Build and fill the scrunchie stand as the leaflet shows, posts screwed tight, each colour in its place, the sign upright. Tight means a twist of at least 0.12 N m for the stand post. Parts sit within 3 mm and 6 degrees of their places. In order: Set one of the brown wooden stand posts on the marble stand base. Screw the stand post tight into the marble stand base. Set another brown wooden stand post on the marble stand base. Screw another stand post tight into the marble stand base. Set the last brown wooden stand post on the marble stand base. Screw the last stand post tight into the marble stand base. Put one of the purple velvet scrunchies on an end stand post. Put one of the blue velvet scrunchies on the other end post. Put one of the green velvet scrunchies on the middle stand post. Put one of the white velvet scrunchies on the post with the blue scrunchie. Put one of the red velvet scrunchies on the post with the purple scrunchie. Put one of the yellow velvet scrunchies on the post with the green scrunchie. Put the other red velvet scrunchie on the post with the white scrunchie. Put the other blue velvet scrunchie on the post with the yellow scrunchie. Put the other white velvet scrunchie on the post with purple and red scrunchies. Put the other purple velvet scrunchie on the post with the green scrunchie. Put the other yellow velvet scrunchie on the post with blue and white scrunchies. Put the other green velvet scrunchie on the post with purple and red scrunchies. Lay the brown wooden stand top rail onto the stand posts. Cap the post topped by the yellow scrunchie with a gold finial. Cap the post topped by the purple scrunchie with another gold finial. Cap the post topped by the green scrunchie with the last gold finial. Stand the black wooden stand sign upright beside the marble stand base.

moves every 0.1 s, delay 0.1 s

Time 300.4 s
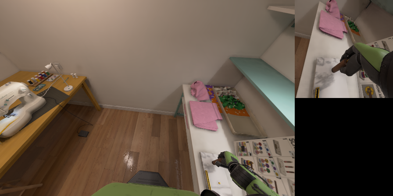C548 R612678278502600500565499576015t515531624i524562625m506559624r490543556e611591198 E505548

R497499501501510500500
R497499501501510500500t514529488
R497499502500507500500
R497499502500504500500
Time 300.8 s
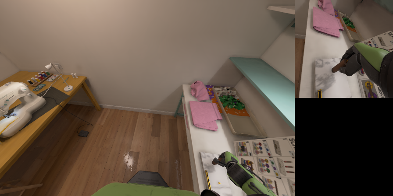C548 R612678278502600500573499568015t514531624i523562625m506559624r490543556e608595197 E505548

hold
hold
R497499502501503501500
R497499502501505500500
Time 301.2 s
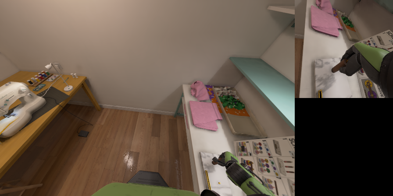C548 R612678278501600500575499566015t514531624i523562625m506559624r490543556e608595197 E505548

R497499502500508500500
R496499502500511500500
R496499503500510500500
R496499503500507501500
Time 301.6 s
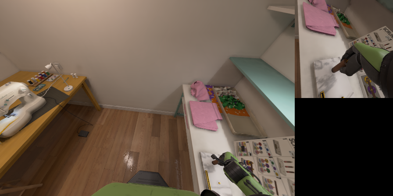C548 R612678278501600499582499557015t516531624i523562625m506559625r490543556e605600197 E505548

R497499503501504501500
hold
Rm500489495
R497499502500501500500t512529487
hold
